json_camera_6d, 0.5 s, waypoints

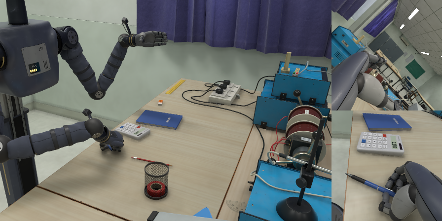R -241 162 1281, -28 68 68, 81 -22 55, 2, tips 18 33 107, 18 58 108, 6 43 74, -10 40 66, -21 39 60. L -60 -339 1389, 29 33 -90, -94 27 -20, 96, tips 15 12 123, 21 -106 124, 4 -106 125, -13 -107 122, -28 -104 102. Camera 1539, 4 -91 -41
{"right": {"position": [-0.241, 0.162, 1.281], "rotation": [-0.520, -0.704, 0.483, 0.806, -0.218, 0.550], "gripper": 0.002, "thumb": [0.018, 0.033, 0.107], "index": [0.018, 0.058, 0.108], "middle": [0.006, 0.043, 0.074], "ring": [-0.010, 0.040, 0.066], "little": [-0.021, 0.039, 0.060]}, "left": {"position": [-0.060, -0.339, 1.389], "rotation": [-0.172, -0.904, -0.391, -0.942, 0.267, -0.202], "gripper": 0.096, "thumb": [0.015, 0.012, 0.123], "index": [0.021, -0.106, 0.124], "middle": [0.004, -0.106, 0.125], "ring": [-0.013, -0.107, 0.122], "little": [-0.028, -0.104, 0.102]}}

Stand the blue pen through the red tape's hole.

{"right": {"position": [-0.240, 0.157, 1.279], "rotation": [-0.520, -0.705, 0.483, 0.806, -0.218, 0.550], "gripper": 0.000, "thumb": [0.018, 0.036, 0.104], "index": [0.019, 0.053, 0.106], "middle": [0.006, 0.043, 0.071], "ring": [-0.010, 0.040, 0.063], "little": [-0.021, 0.039, 0.057]}, "left": {"position": [-0.060, -0.339, 1.389], "rotation": [-0.172, -0.904, -0.391, -0.942, 0.267, -0.202], "gripper": 0.096, "thumb": [0.015, 0.012, 0.123], "index": [0.021, -0.106, 0.124], "middle": [0.004, -0.106, 0.125], "ring": [-0.013, -0.107, 0.122], "little": [-0.028, -0.104, 0.102]}}
